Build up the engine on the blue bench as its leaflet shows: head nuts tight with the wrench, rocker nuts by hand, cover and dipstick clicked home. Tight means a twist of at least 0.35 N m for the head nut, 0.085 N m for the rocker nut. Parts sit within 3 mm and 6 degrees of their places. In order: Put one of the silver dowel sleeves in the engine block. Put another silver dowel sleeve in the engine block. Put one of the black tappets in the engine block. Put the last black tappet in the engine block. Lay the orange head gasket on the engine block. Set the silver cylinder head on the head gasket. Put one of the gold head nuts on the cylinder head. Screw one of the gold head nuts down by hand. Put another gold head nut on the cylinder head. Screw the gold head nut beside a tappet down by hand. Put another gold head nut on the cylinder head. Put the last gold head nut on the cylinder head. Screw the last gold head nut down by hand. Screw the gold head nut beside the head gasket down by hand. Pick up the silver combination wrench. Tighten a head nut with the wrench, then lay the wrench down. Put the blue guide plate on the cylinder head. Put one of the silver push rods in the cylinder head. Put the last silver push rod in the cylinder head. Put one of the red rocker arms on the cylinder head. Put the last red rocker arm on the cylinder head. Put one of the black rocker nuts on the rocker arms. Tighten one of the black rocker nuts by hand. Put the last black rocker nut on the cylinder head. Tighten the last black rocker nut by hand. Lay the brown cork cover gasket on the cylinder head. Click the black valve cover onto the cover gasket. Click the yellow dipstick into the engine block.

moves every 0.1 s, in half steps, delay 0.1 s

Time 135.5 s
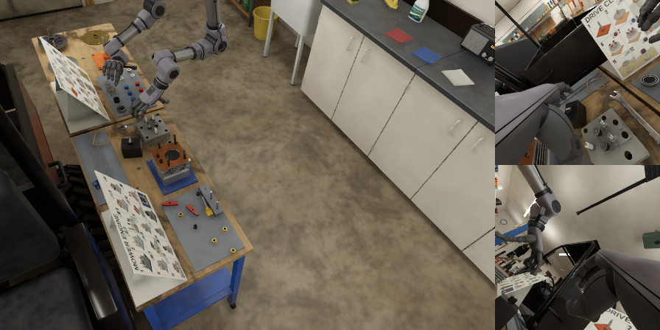C552 R367772574502533406516407468030t515524625i522569625m505570625r487569622l467570609e399734680 L414776534500600500584500555096t515537607i529369606m505370607r482375607l457383590e483732610

L500504500t500498501i500503503m500501502r500500501l500502502
L500516500t500496503i499506506m500505505r500503504l501503504
L500530500t500495503i499504504r500504504
L498546500t500495504i499505505m500505505r500504504l500502503
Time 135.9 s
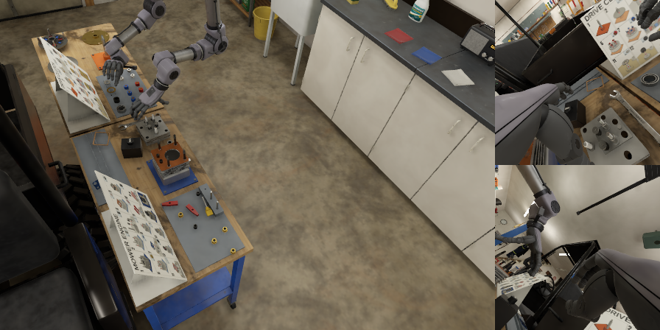C552 R367772574502533406516407468030t515524625i522569625m505570625r487569622l467570609e399734680 L414778534500600500584500555096t515535609i528372609m505371609r482373607l456379587e483732610

L498560500t499497503i500501501m500501501r500504503l501503504
L498566500t499494504i500505503m500503501
L498566502t500499500i500503502m500503502r500501501l500501501
L498566502t500497502m500502501l500501501
